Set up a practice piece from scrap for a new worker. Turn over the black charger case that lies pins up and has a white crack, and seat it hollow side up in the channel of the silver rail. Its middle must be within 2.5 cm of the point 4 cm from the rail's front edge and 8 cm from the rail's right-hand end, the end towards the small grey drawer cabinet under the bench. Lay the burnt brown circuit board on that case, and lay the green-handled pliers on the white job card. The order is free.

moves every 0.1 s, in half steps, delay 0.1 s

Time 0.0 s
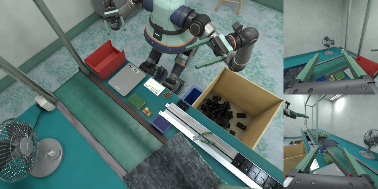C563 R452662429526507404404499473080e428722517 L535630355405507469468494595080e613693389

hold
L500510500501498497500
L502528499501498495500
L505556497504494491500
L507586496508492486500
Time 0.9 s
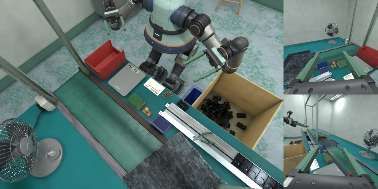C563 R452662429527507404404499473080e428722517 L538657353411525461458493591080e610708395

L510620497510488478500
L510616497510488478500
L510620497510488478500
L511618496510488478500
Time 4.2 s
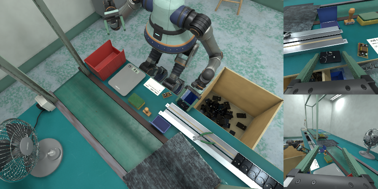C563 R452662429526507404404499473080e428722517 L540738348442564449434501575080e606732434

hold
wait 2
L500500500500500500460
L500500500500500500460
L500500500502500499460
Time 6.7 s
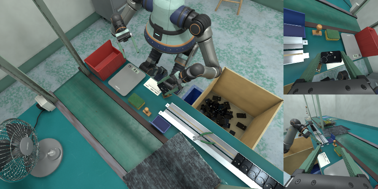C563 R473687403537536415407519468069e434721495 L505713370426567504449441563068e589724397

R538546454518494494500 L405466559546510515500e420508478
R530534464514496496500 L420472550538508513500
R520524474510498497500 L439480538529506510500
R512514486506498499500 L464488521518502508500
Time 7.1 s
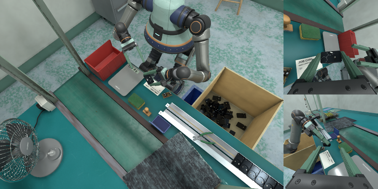C563 R480695394541544420409526468065e437720488 L487707381422556527459421545068e574725393

R508508493503498498500 L483492510
R502502499502500499503
R498500501
hold
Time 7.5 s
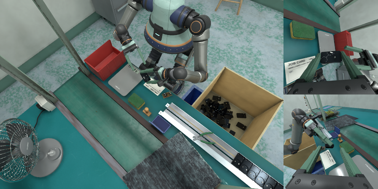C563 R481696394542546421409527468065e438720487 L485706382421554529460418542068e573726394

hold
R500500500500500500503
R500500500500500500496
hold
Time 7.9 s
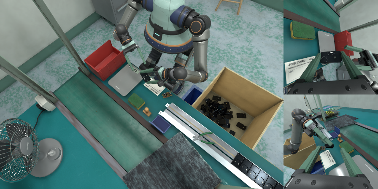C563 R480696394542546421409527468064e438720487 L485706382421554529460419542068e573726394

hold
R506504494498500501500
R513510490498498501500
R519516484498496501500
R522520478498496504500
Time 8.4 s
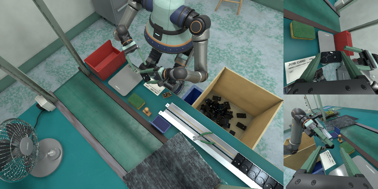C563 R482697392542545421409526467064e439720487 L485706382421554529460419542068e573726394

R521518473e521508485
R518516475
R512512481
R506508487
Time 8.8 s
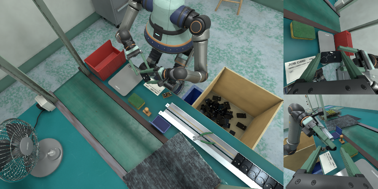C563 R486701387543545422410525465064e442722484 L485706382421554529460419542068e573726394

hold
hold
R500500500500498500460
R500500500500498500460
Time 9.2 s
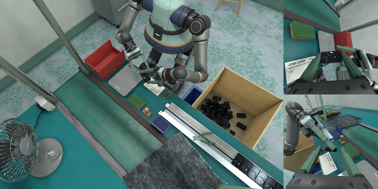C563 R487702386543545421410525465064e443722483 L485706382421554529460419542068e573726394

R500500500500500500460
R500500500500500500460
R500500500500500500460
R502500499500500500490
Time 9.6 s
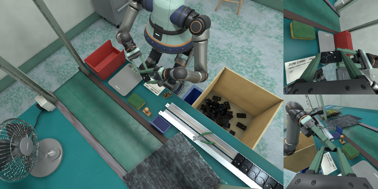C563 R487702386543545422410525464039e443722483 L485706382421554529460419542068e573726394

R502500499500500500490
R500500500500500500490
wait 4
L500500500500500500514
hold
hold
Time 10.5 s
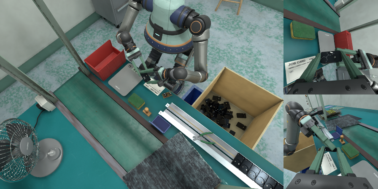C563 R487702386543545422410524464039e443722483 L485706382421554529460419542071e573726394

hold
L503498498
L513492495
R502500499501502497500 L529482490
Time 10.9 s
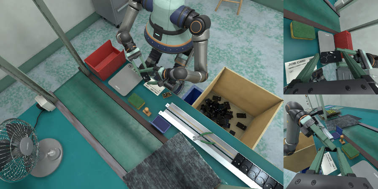C563 R487702386543545422410524464039e443722483 L486706382421554529460419542080e573726393

R501500497504502495500 L542472484496502500500
R499500494512506488500 L543474482485506502500
R496502489520514479500 L531482482472510503500
R495504484528520469500 L520492483459512506496e513492495
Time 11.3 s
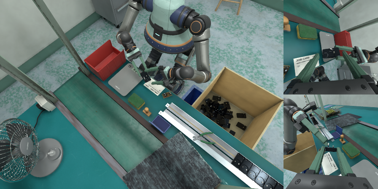C563 R487702385543546423410530468039e444721482 L493701379421555527462421547080e577723391

R493504481534522463500 L512498486450514506500e512498500
R493504481537524460500 L506502487446516507497e513498502
R493502481537524460500 L504502486444516508500e516500504
R495502480538524461500 L506502487443516506500e518502508
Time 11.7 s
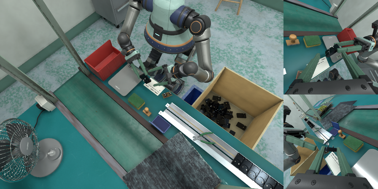C563 R486703381544553428419558492039e448719476 L496700376421559516471441576075e580722390

R495504480538524461500 L506500487443516506500
R495504480536524462500 L505500485446518507496
R495502480536524462500 L504500486444518508500
R495500480537524460500 L504500486444516508500
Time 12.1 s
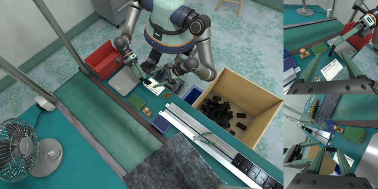C563 R484703377549559435440576524039e452715469 L497700373419559501484477596071e585722392

R496502481537524460500e499474479 L506498487444516508500
R495502480536524462500e486470485 L506498487446516507496
R495500480536526462500e486470485 L505498488444516508500
R495498480535524461500e497474483 L503498489446516507500
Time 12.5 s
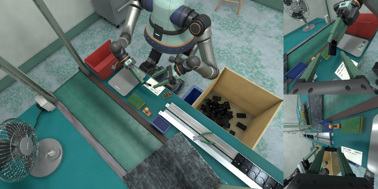C563 R484704372556561443471578555039e452709464 L498700370415552488497518598067e590725397

R498498480535522461500e496472486 L505498488447516506500
R497500483530520468500e492476491 L504498491454514504500
R496500489520514479500 L502498496467510503500
R496500493512508488500 L501498497480506502503
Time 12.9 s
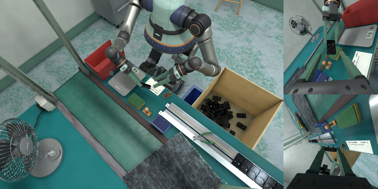C563 R483703368563558448502565576039e451703461 L499700368411541480506554584067e594727404

hold
L500500500500500500495
hold
hold
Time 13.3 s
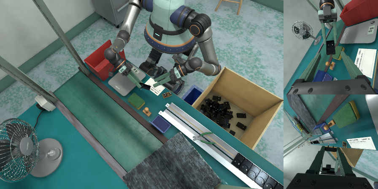C563 R482703367564558449508561579039e451702461 L499699368410539479508561579065e595728406

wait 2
L493502500
L484504500
L471506498500502500500
L467508499
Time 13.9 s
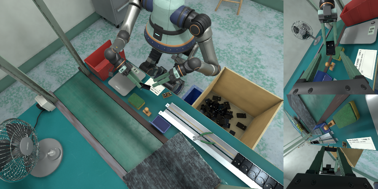C563 R482704367564558449507561579039e451702461 L498700368410539479508561579065e594728405

L466510497
L470510497
L479508496
L488504495
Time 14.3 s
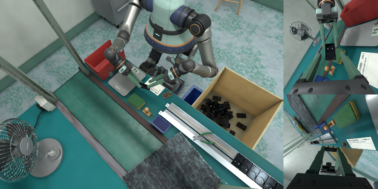C563 R482704367564558449507561579039e451702461 L491702367410539480509561579065e590729403

L495504499
L497502499
hold
L500500500499500498460
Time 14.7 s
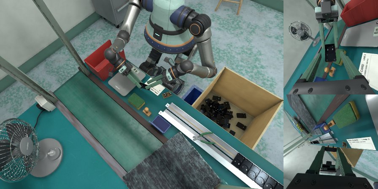C563 R482704367564558449507561579039e451702461 L489703367410539480509561579065e589729402

L500500500499500498460
L500500500498500501460
L500500500500500500460
L500500500500500500460e495504503
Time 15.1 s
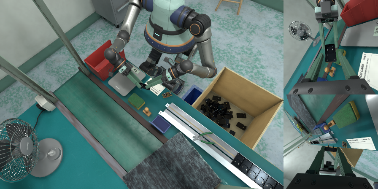C563 R482704367564558449507561579039e451702461 L489703366410539479509562578042e589729402

L501500502500500500461
hold
hold
R499500498
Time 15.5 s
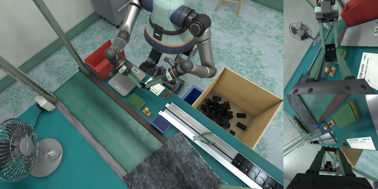C563 R483704367564558450507561579039e451702461 L489703366410539479509562578038e588729403

hold
hold
R499500498499502498519
hold
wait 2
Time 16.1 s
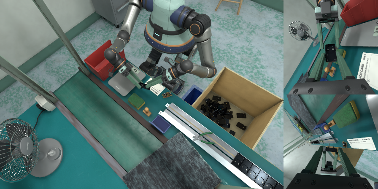C563 R482704367564557449508561579056e451702461 L489703367410539479509562578038e588729403

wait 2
R498498504
R491492508
R481482516 L502500496503498501500
R470474527 L508502493505492501500
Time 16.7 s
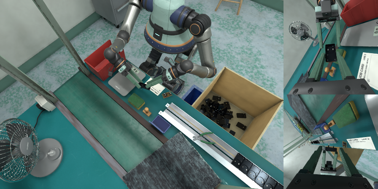C563 R482703368564557449508561579058e450703461 L489703367410539479509562578038e588729403

R459470541500502500500 L513506487509482504500
R450470553500506500500 L523510480515470505500
R448474566500510500500 L532512472520458507500
R449478575502512499500e470530543 L538514466526452508500
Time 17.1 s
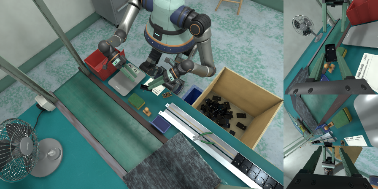C563 R472696378562557446511562578058e442705468 L493704363414539468493554584038e588733408

R446482581502514499500e472532547 L541516464527448510500
R444484582500514500500 L543518463527446507500
R446486581500514500500e460518561 L544518465527446507500e457520526
R446486581502514499500e452510568 L545518466526446508500e452518521
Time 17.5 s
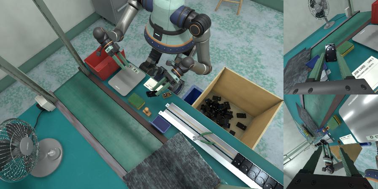C563 R461693393557557441518562577058e437711476 L501707356426542448462538584038e584736414

R452486575502512499500e454502567 L541516471523452507500e456512512
R459488564500510500500e457496565 L534514475520460507500e478502494
R464490554500510500500e468496556 L531512477519464505500e541472455
R462488557500510500500e475498552 L531512477520462507500e596436415
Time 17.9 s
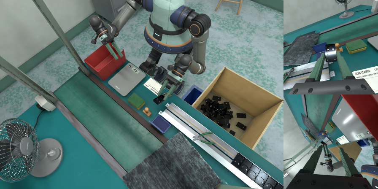C563 R451690409551557435526561575058e427712491 L509711349444548432432520570038e576739417

R455486566500512500500e466492569 L540516474523456507500e595418406
R455488566500512500500e468490572 L545520473526450508500e553432424
R466490553500508500500 L545520473527450510500e512456449
R478494534502504499500 L543524474524454509500e495476468
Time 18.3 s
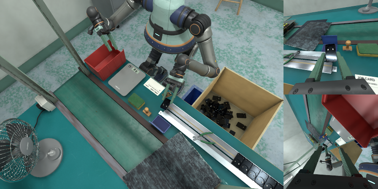C563 R442687423544557431533562572058e421711505 L517714344465558426412507547038e592725399

R489498516502502499500 L538530478520464507500e499488487
R495500508 L531536482514476504500e512490497
L523538484507486500500e529486502
R500500500 L516534488503494501500e535482505
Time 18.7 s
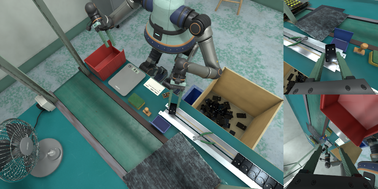C563 R438686428543557430535561571058e420711509 L526720339482567428402497522038e593721395

L511524491e531484505
L507514496e520490502
Le509494499
hold
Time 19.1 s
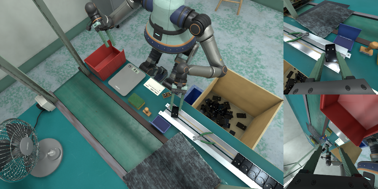C563 R438686428543557430534561571058e420711509 L529726337484568429402496519038e599718396

hold
hold
L503502501
L504504500499500498500e514486496
L503508501e517480493
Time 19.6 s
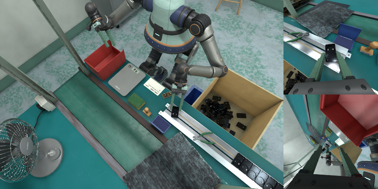C563 R438686428543557430534561571058e420711509 L529726337483568429402496519038e600718396

L503510501e514486496
L501512502e509494499
L500510500e504498502
L500510500
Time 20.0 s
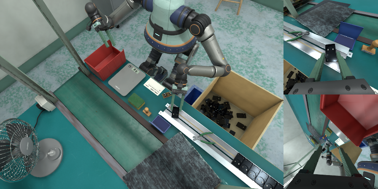C563 R439686428543557430534561571058e420711509 L529728337484568428402497519038e603715395

L500510500
L500512500
L500514500
L499500498
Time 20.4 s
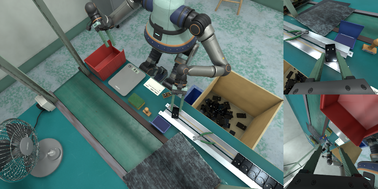C563 R439686428543557430534561571058e420711509 L529730337484568428402497519039e604715396

hold
hold
hold
hold
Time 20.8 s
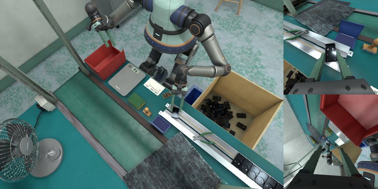C563 R439686428543557430534561571058e420711509 L529730337484568429402497519038e603715396

hold
L499500498500500500514
L499500498500500500513
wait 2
L498498501500502500500
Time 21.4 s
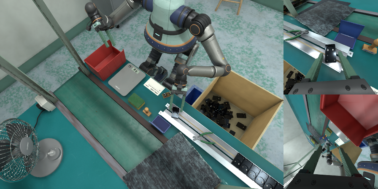C563 R438686428543557430534561571058e420711509 L529730337484568429402497519051e603715396

L498490504500504500500
L498480508500508500500
L498470515500520500503
L495466526501532497496
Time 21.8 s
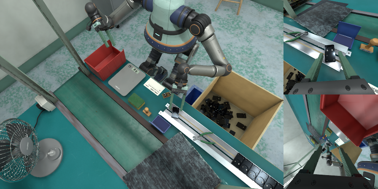C563 R438686428543557430534561571058e420711509 L529727338480568429403497524051e604714395

L491470536501540497500
L488478542501546497497
L487486549501548497500
L486492555502548499497
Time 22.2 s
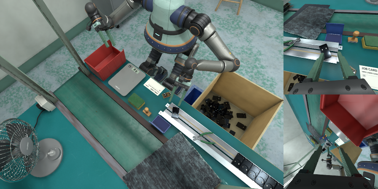C563 R439686428543557430534561571058e420711509 L526721347461569439415499553045e613707398

L484500556502548499500
L484506556501548497500
L483512554501548497500
L484518551501546497500
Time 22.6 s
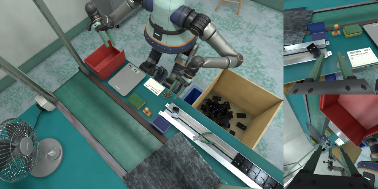C563 R439686428543557430534561571058e420711509 L523721359443570457440500580042e619707405

L486524543501542497500
L490526534501536497503
L494522522502524499500
L496516514500514500496
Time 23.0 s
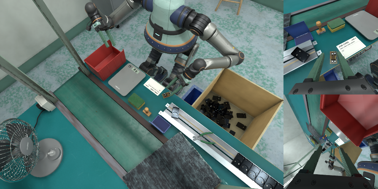C563 R439686428543557430534561571058e420711509 L520726368435572475465500594045e622707409

L500508507
hold
L500500500
hold
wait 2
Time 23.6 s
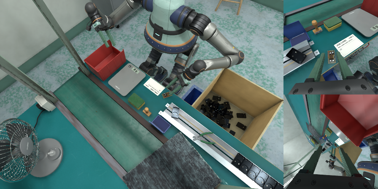C563 R438686428543557430534561571058e420711509 L520727369434572478468500595040e622707410

L496510500
L493520500
L490528499
L490532499
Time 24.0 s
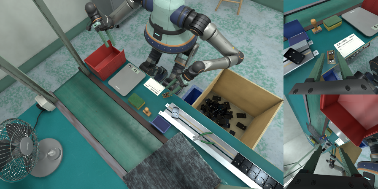C563 R438686428543557430534561571058e420711509 L519730369434572478468500595040e622707410

L492526498
L496516498
hold
hold
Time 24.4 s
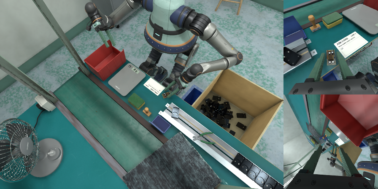C563 R438686428543557430534561571058e420711509 L518735368434572477468500595040e621709410

L500500500502502499460
hold
L500500500500500500500
hold
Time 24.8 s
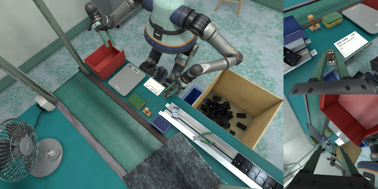C563 R438686428543557430534561571058e420711509 L518735368434572478469500595026e621708410

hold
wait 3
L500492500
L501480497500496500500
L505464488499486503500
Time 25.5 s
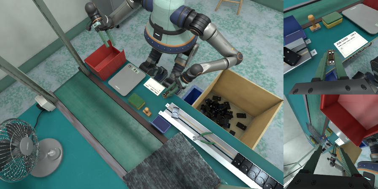C563 R439686428543557430534561571058e420711509 L518734368434572478469500595022e621708410

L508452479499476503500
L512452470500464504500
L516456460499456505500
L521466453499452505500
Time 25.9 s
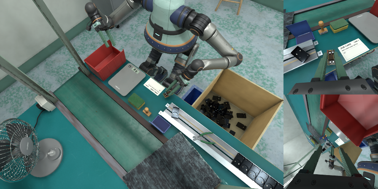C563 R438686428543557430534561571058e420711509 L520724363438570464449499586023e619709408

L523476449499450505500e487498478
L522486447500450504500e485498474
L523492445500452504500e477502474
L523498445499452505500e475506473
